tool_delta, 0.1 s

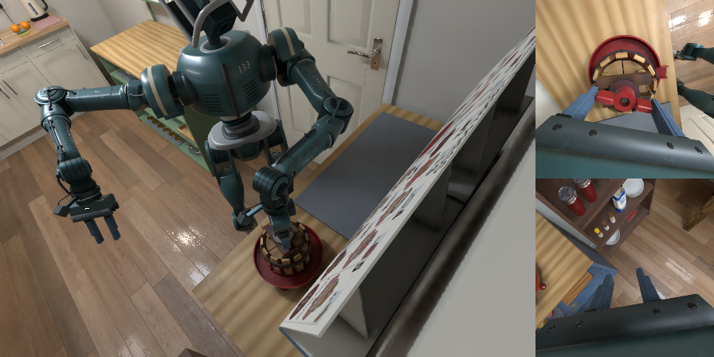R -576 641 376, 7 87 -49, -99 0 -14, 40. L -73 676 374, 0 100 0, -23 0 97, 90. Base. Camera 1701, -13 76 63, 99 16 0

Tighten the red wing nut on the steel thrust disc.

L500500500500500505490 B500500500
